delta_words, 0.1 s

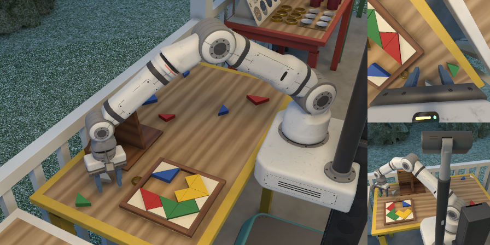R -229 883 875, 0 100 0, -90 0 -43, 49. Base. Camera 960, 0 60 80, 100 1 0

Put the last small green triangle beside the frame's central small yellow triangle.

R left 36 down 1 near 3 ccw 9 B500500500
